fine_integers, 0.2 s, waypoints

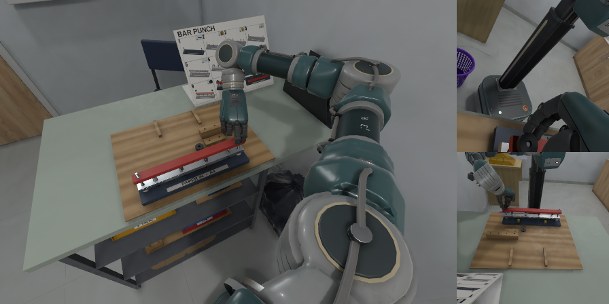R 377 -415 911, 0 0 -100, -71 71 0, 24, tips 15 26 125, 24 66 125, 7 65 126, -10 40 66, -21 39 60. Base. Camera 104 -63 1348, 43 -48 -76, -75 -67 0
37663,-41506,91149,-12026,29022,-23,2398,1460,2648,12489,2390,6585,12540,675,6507,12612,-988,4040,6634,-2149,3870,5974,0,0,0

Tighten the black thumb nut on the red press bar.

37673,-41495,91101,-2762,31296,24,675,1653,4472,11909,2315,5839,12343,557,5626,12177,-988,4040,6334,-2051,3869,5716,91,27,-3
